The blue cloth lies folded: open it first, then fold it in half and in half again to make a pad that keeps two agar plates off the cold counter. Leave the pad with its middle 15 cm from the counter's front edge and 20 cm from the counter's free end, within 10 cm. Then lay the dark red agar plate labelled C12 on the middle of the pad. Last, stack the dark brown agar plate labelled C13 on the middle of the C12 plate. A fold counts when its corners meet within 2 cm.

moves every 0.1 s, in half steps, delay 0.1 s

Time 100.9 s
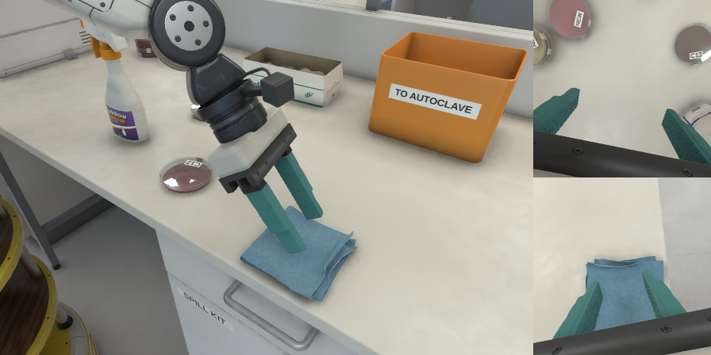C538 R514587333549584476457499409055e399495343 L435553467500600500517500401110e352469440

hold
R503500505505482495500
R508500510511462490497
R508498510514452487500
R509498515514448485500
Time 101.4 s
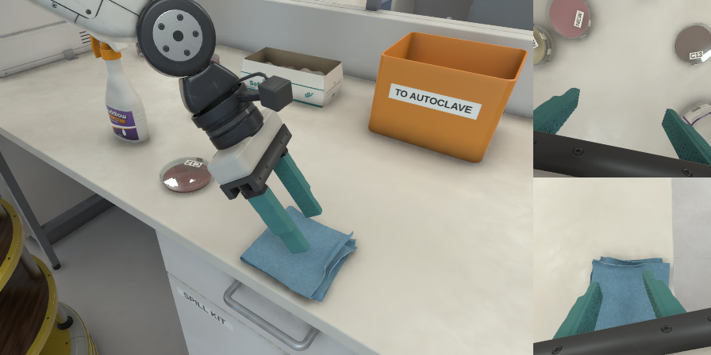C538 R515588334554583486470504405055e398493337 L435553467500600500517500401110e352469440

R509498515513448481500
R509496515514450479496
R506496516512450476500
R507494514513450473500
R507494514512452470500
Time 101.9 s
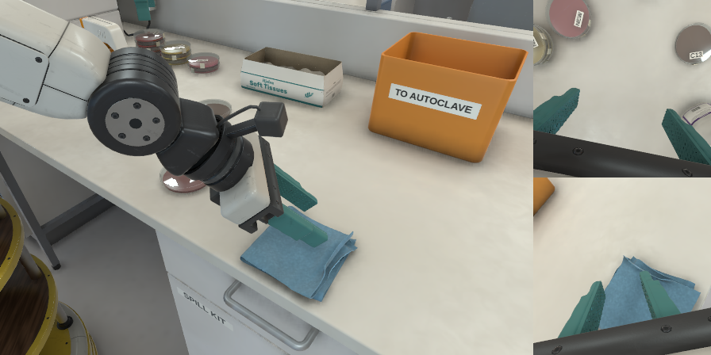C538 R518588338565574520513515402048e396498305 L435553467500600500517500401110e352469440

R507490512513454468496
R505490514513456466500
R506490510512458462500
R506492510513460460500
R504496509513462460496
